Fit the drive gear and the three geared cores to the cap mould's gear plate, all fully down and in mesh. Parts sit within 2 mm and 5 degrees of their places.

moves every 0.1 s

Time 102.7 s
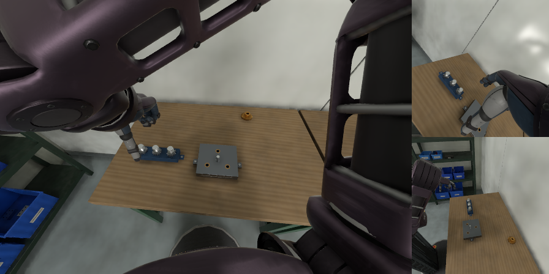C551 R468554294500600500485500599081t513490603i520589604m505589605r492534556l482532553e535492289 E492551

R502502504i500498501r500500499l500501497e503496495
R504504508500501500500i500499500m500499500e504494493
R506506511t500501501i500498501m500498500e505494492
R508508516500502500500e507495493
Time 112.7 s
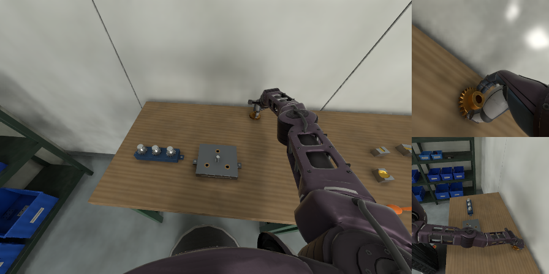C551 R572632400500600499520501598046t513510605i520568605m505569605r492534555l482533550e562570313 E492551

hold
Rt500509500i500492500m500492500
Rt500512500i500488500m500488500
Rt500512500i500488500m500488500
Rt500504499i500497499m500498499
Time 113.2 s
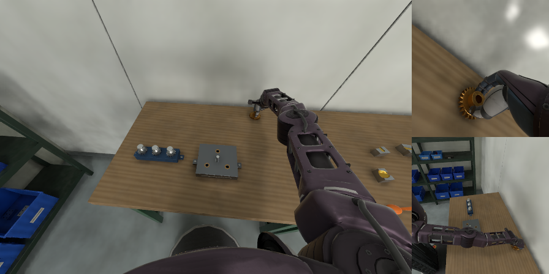C551 R572632400500600499520501598027t512518605i520558606m505558606r492534555l482533550e562570313 E492551

Rt501513496i499495498m500496498r500500498l501500498
Rt502524492i499490497m499491496
Rt503528490i498487497m499488496r500500497
Rt503526491l500500498
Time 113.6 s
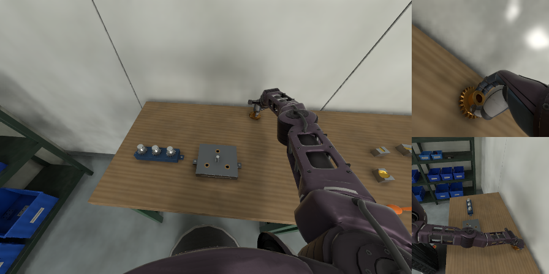C551 R572632400500600499520501598025t512521604i520559605m505558605r492534553l483533548e562570313 E492551

Rt503527490i498484495m500486495r500500498
Rr500500498l500500498
Rr500500498l501500498
hold
Rt503526490i498486496m500487495r500500498l500501498
hold
Rt502525491m500488496r500501498
Rl500501499
Rt502524492i498487496l500501499
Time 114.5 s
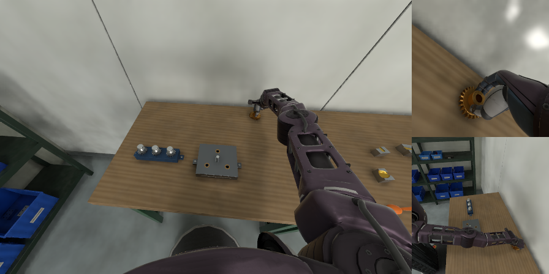C551 R572632400500600499520501598024t513521604i520558605m505558605r492534548l482535544e562570313 E492551

Rt502523492m500489496r500501499
R499498497
hold
hold
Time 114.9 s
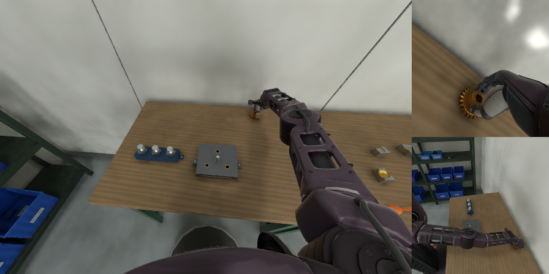C551 R572632400500600499520501598025t513521604i520558605m506558605r492535548l482535543e564569313 E492551

Rt502522493i499487497m499489496r499501499
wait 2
R499496499i498488496
R498493499t501521493m500490496
R498488498i498489497
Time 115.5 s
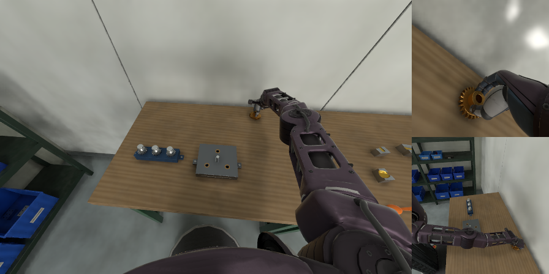C551 R572631400500600499520501598025t513521604i520558605m505558605r491536547l482535543e564569313 E492551

R499483496
R499476495t502522493i498488497m500489496e519476497
R497471494
R494469490
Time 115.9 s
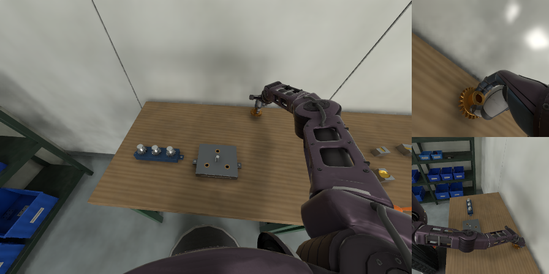C551 R572624399500600499520500598025t512521604i520558605m505558605r491536547l482535543e571560312 E492551

R492469485
R489471479501500500500
R487471475
R485473471
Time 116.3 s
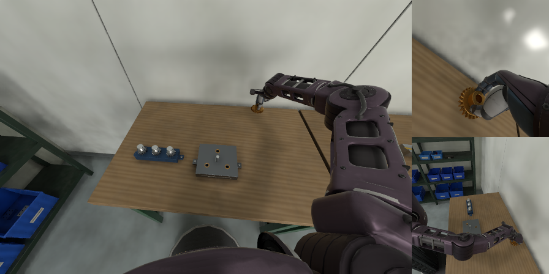C551 R568612392500600501520499598025t512521604i520558605m505558605r491536547l482535543e581548306 E492551

R484476468
R483480466
R483481466
R485484466e516488484
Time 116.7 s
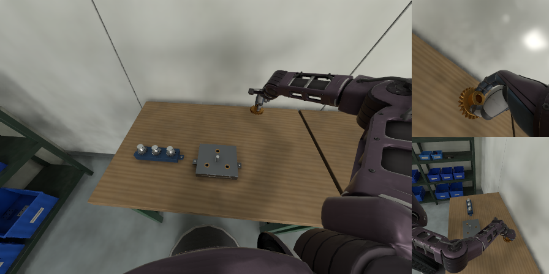C551 R562604379500600501520499598025t512521604i520558605m505558605r491536547l482535543e590541299 E492551

R486486467e514490485
R487490468e513493486
R487493471
R489495476
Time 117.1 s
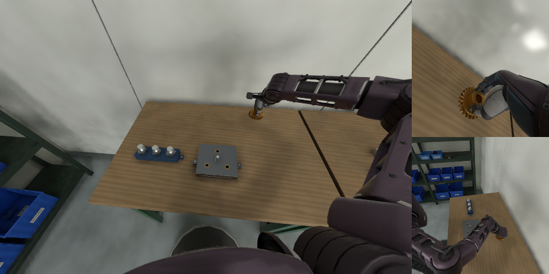C551 R557601367500600501520499598025t512521604i520558605m505558605r491536547l482535543e596539294 E492551

R490496480
R493497485
R495498489
R497499494
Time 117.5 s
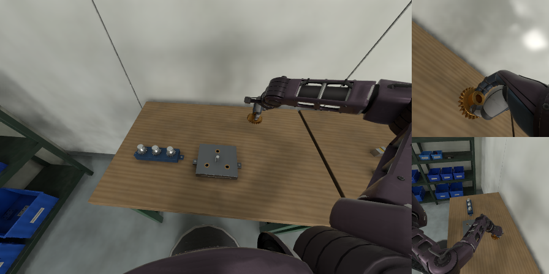C551 R554600361500600500520500598025t512521604i520558605m505558605r491536547l482535543e598539292 E492551

R498499497
hold
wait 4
R499499499
hold
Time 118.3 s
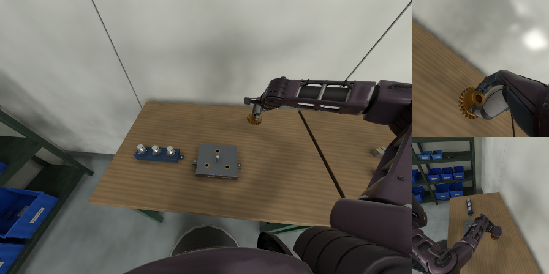C551 R554601360500600500520500598025t512521604i520558605m505558605r491536547l482535543e598539292 E492551

hold
hold
B499501500
B494508500
B486519500
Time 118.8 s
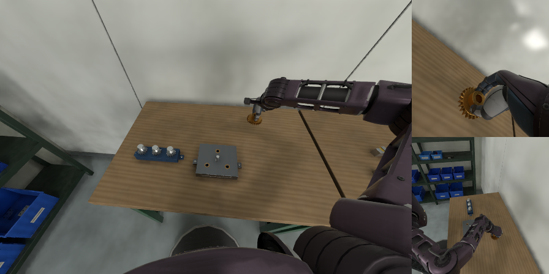C551 R554601360500600500520500598025t512521604i520558605m505558605r491536547l482535543e597539291 E492551

B478531500
B471540501
B465547501
R499498499 B462551501
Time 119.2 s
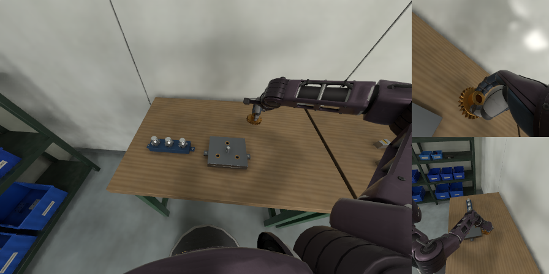C551 R553601360500600500520500598025t512521604i520558605m505558605r491536547l482535543e597539291 E492551

B463551500
B465549500
B469543501
B476533501
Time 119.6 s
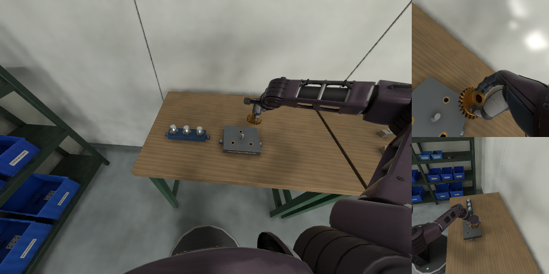C551 R554601361500600500520500598025t512521604i520558605m505558605r491536547l482535543e598539292 E492551

B484522500
hold
hold
hold
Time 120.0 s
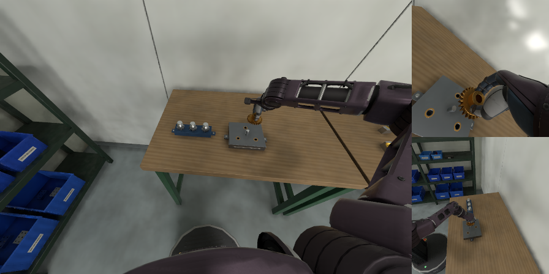C551 R555600361500600501520499598025t512521604i520558605m505558605r491536547l482535543e599539293 E492551

hold
hold
hold
hold
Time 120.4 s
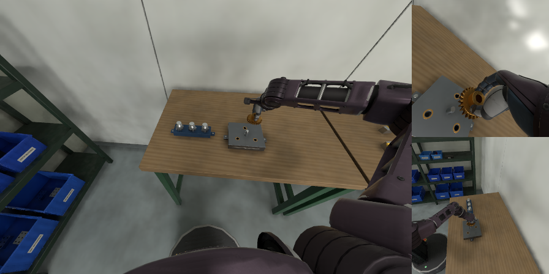C551 R554601360500600500520500598025t512521604i520558605m505558605r491536547l482535543e598539292 E492551

hold
Rt502521493m500490496
hold
hold
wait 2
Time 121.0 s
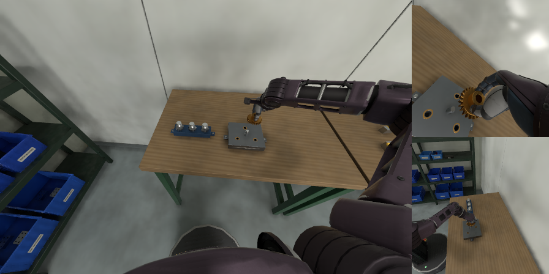C551 R554601360500600500520500598025t512521604i520558605m505558605r491536547l482535543e597539292 E492551

R498500498
R496503497
R494508495
R492512495
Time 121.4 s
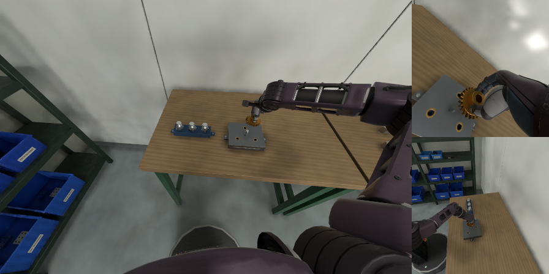C551 R553604359500600500520500598025t512521604i520558605m505558605r491536547l482535543e597540292 E492551

R492516495
R494517497
R496518497
R497516498
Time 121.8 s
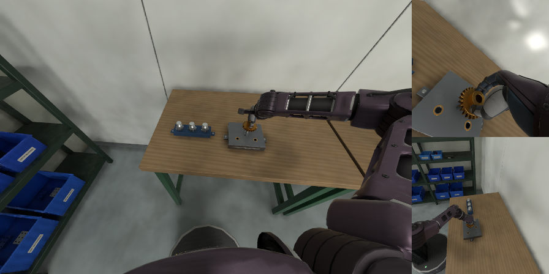C551 R551611359500600500520500598025t513521604i520558605m505558605r491536547l482535543e596543294 E492551

R498512498
R498507499e500510501
R499502499
hold
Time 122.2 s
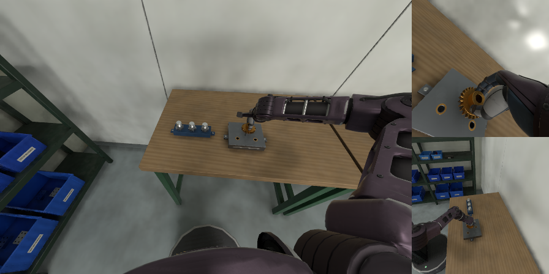C551 R551614359500600500520500598025t513521604i520558605m505558605r491536547l482535543e596546295 E492551

R499498498
hold
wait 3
R499499499
R499500499
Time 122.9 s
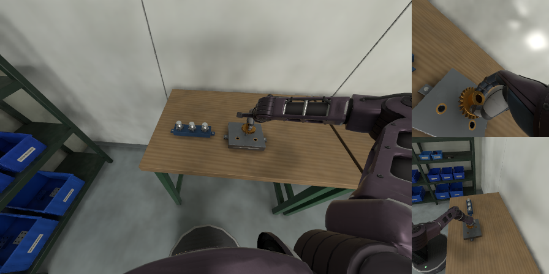C551 R550614358500600500520500598025t513521604i520558605m505558605r491536547l482535543e596546295 E492551

R499501498
R498501498
R498501498
R498501498
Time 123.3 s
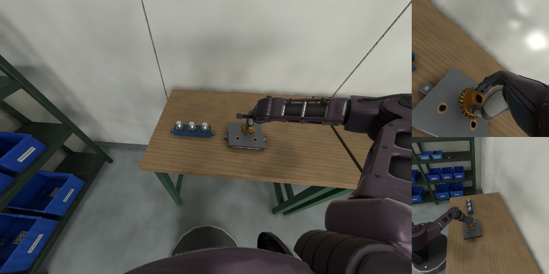C551 R550615358500600500520500598025t513521604i520558605m505558605r491536547l482535543e595546295 E492551

R499501498
hold
R500500499
R500500499
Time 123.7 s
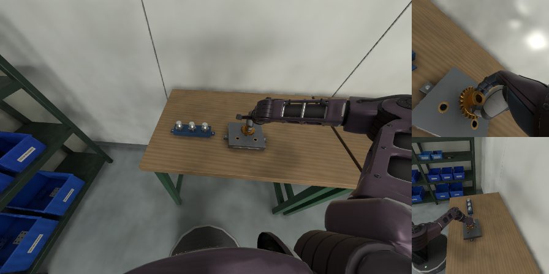C551 R550616358500600500520500598025t513521604i520558605m505558605r491536547l482535543e595547295 E492551

R499501499
hold
R499501500
R500501500
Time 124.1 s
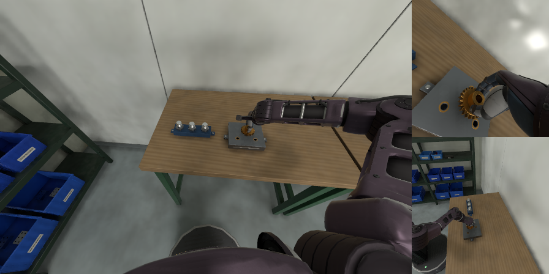C551 R550617358500600500520500598025t513520604i520558605m506558605r491536547l482535543e595547296 E492551

R500502500
R499503500
R499504500
R499504499
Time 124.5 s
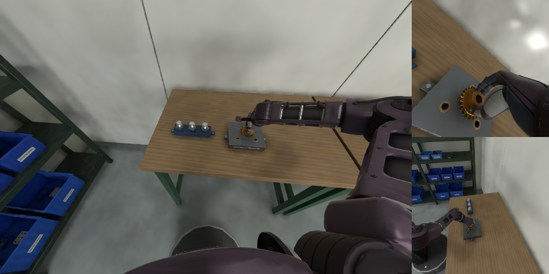C551 R550619358500600500520500598025t513520604i520557605m506558605r491536547l482535543e595548296 E492551

R500504499
R500504499
R500503499
R499503499
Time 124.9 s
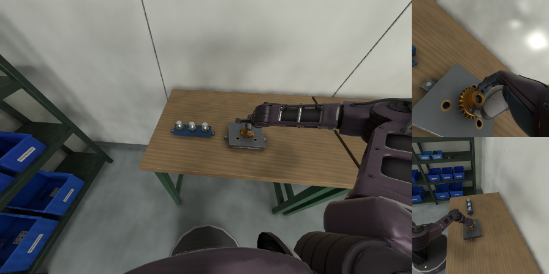C551 R550621358500600500520500598025t513520604i520557605m506557605r491536547l482535543e595549296 E492551

R500503499
R500504500
R500503500
R499502500
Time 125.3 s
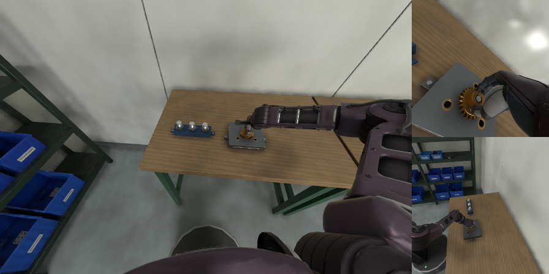C551 R550623358500600500520500598025t513520604i520557605m506557605r491536547l482535543e595550297 E492551

R499502500
R499501499
R499501499
R499501499
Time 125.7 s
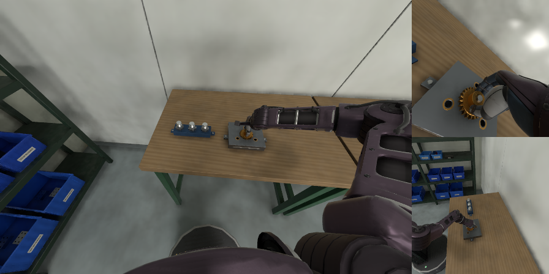C551 R550624358500600500520500598025t513520604i520557605m506557604r491536547l482535543e594551297 E492551

R499502499
hold
R499498500t501523493i499487496m499491497
hold
R499499499
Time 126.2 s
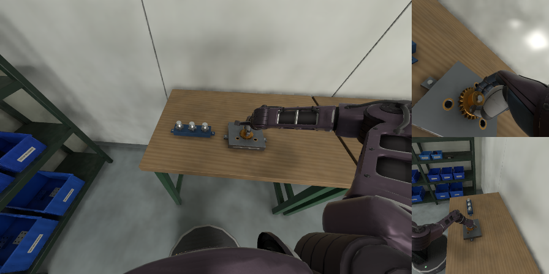C551 R550624358500600500520500598024t513520604i521557605m505557605r491536547l482535543e594551297 E492551

R499499499
hold
hold
hold
R499500499
hold
hold
R499501499
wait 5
R499499499
hold
hold
hold
R499498499
hold
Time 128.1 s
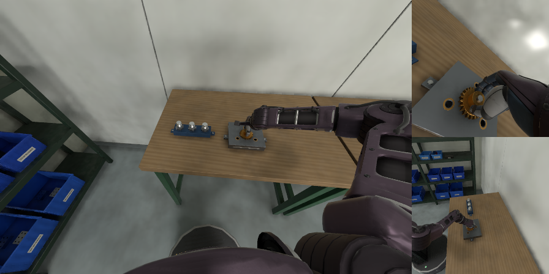C551 R550624358500600500520500598024t512520604i521557605m505557605r491536547l482535543e594551297 E492551

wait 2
R499500499t502516496i498491497m501494498
Rt500505499i499497499m500498499
Rt500499500i500501500m500501500
Rt500497500i500503500m499503500
Rt500495500i500505500m500505500
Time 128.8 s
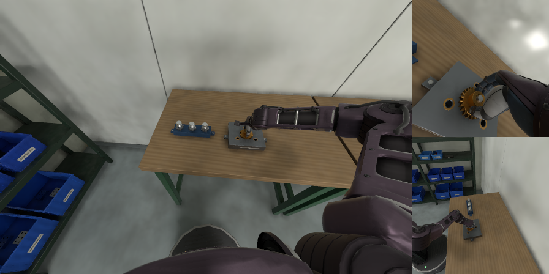C551 R550624358500600500520500598030t512517604i521559605m504560605r491536547l482535543e594551297 E492551

Rt500489500i500511500m500512500r500498502l500500502
Rt500492500i500509500m501508500r500498505l500498504
Rt501496500r500499504l500499503
Ri499501500l501498504
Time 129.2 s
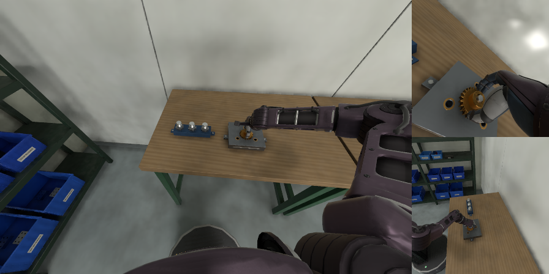C551 R550624358500600500520500598047t512510604i521569605m505569605r491534551l481534547e594551297 E492551

Rr500500502l501499503
hold
Rr500500502
Rr500500502l500500501
hold
Rr500500502
hold
R500498500
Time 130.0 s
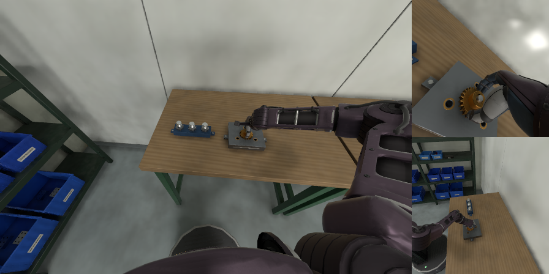C551 R550624358500600500520500598046t513510604i520568605m505569605r491534555l482533550e594551297 E492551

R500497500500499500500
R499492500500497500500
R499485499500494500500
R497478499500492500500
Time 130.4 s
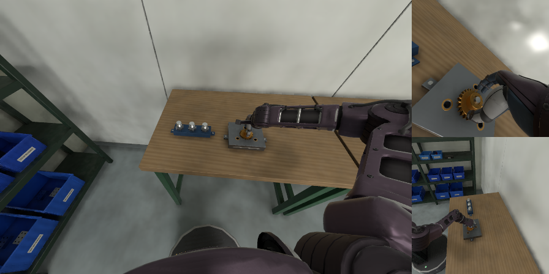C551 R550621358500600500516500599046t513510604i520568605m505569605r491534555l482533550e595550296 E492551

R494474500500491500500
R486475502500489500500
R476478505500488500500
R467484507500487500500e485488513
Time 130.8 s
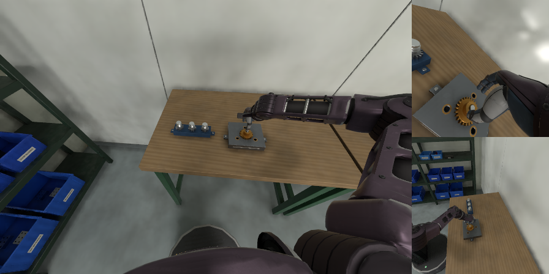C551 R545611359500600500501500600046t513510604i520568605m505569605r491534556l482533550e595546296 E492551

R463491508500486500500
R460495508500485500500
R459498508500485500500
R459499507500485500500
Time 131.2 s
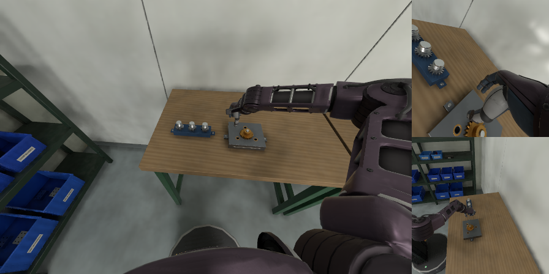C551 R530609363500600500481500598046t513510604i520568605m505569605r491534556l482533550e587543302 E492551

R459498506500485500500
R459498506500486500500e474497516
R461499506500487500500e474498515
R465501505500488500500e476501513
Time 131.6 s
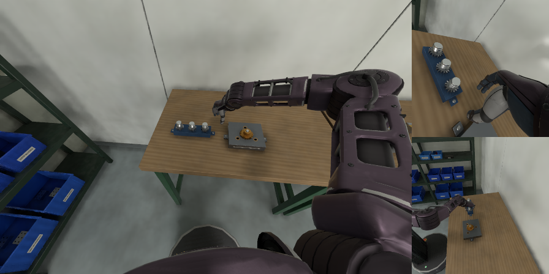C551 R514609365501600499462501592046t513510604i520568605m505569605r491534556l482533550e576542309 E492551

R468504504500488501500e478503511
R473507503501490501500
R479509502501492500500
R484507501500494500500
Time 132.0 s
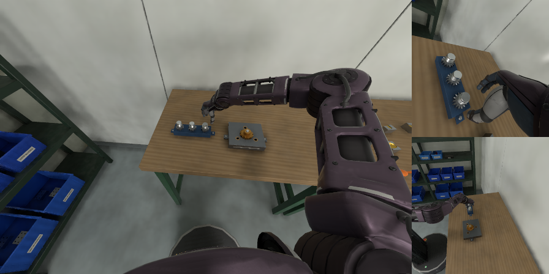C551 R503611367500600499449501586046t513510604i520568605m505569605r491534556l482533550e568544313 E492551

R489505501500496500500
R494502500500498500500
hold
R499499499
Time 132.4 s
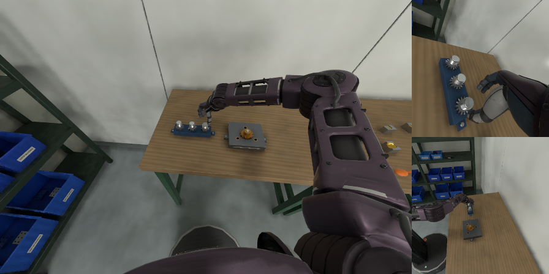C551 R500613367500600499446501584046t513510604i520568605m505569605r491534556l482533550e566545314 E492551

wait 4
R499500499t500502500i500499500
R499502499t500501500m500499500
R499504499t500502500
R499505499501499500500t500501500
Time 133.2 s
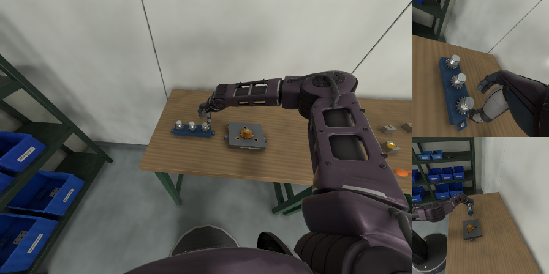C551 R500614367500600499446501584044t513511604i520568605m505568605r491534556l482533550e566546314 E492551

R499505499
R500506499
R500506499
R499506499i500499500m500499500
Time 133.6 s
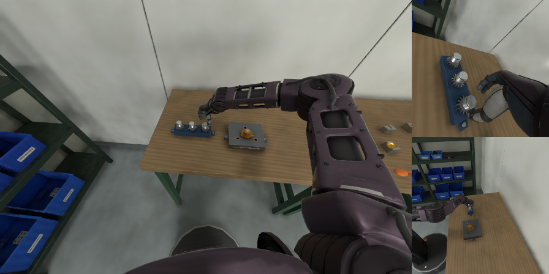C551 R500616368500600500445500583044t513512604i520568605m505568605r491534556l482533550e566547314 E492551

R499506499
R499506499
R499506499
R499506499
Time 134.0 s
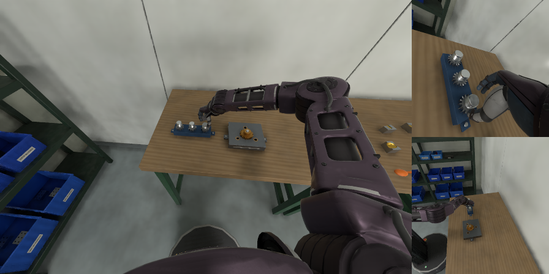C551 R500619368500600500445500583043t513512604i520567605m505567605r491534556l482533550e565549314 E492551

R499505499m500499500
R499505499
R498505498
R498506498
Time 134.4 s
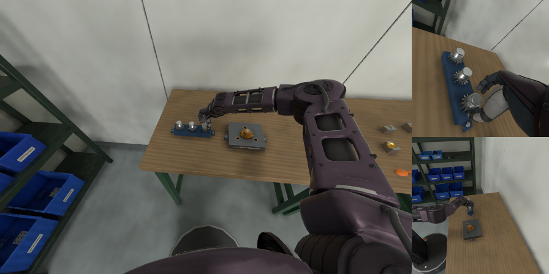C551 R500621367500600500445500583042t513512604i520567605m505566605r491534556l482533550e565551315 E492551

R499506499
R499505499
R499503499
hold
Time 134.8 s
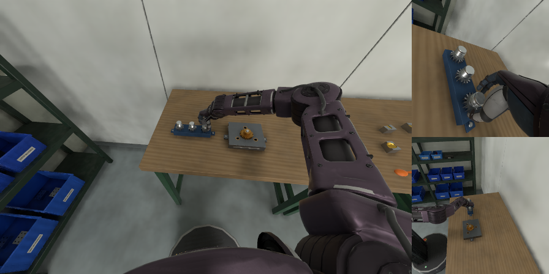C551 R499624367500600500445500583042t513512604i520567605m505566605r491534556l482533550e564552315 E492551

hold
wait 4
Rt500508500i500492500m500492500
Rt500512500i500488500m500488500
Rt500512500i500488500m500488500
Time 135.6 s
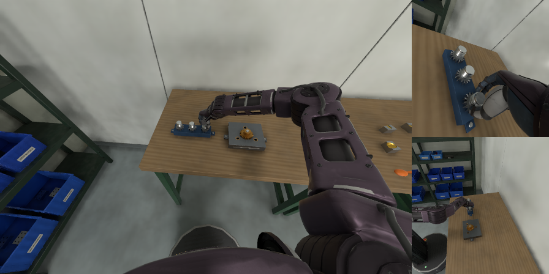C551 R500624367500600500445500583026t513519605i520558605m505558605r491534556l482533550e564552315 E492551

Rt500509500i500495500m500495500
Rt500501500i500497500m500498500
Rt501512496i499494498m500495497r500500499l500500499
Rt502523491i499489496m499490495r500500497l501500498
Rt503529488i498486495m499487494
Rl501501498
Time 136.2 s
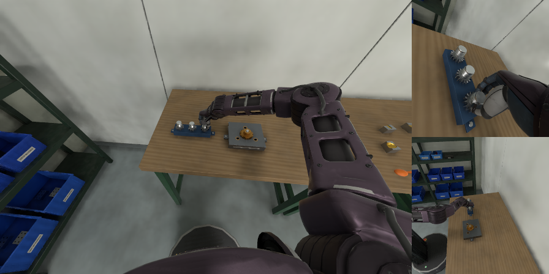C551 R500624367500600500445500583019t513523604i520555605m505554604r491534553l482533548e564552315 E492551

R499499499501500501500t503528489i498485495m500487495r500500498l501500498
Ri498485495r500500498
Rm500488495r500500498l500500498
Rt503527489i497486495r500500498l500500498
Rt503526490i497487495m500489495r500500498
Rt503525491i498487496m500490496r500500498l500500498
